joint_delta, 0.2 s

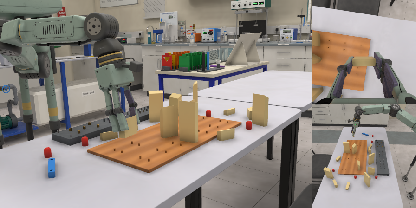R joints 47 110 -98 65 -72 75 10, 905 -146 864, 27 2 -96, 12 -99 1, 53. Torso joints 548. Base. Camera 1468 -701 1081, -63 75 -22, 77 64 -4

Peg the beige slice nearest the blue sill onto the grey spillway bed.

R561511558633517513446487
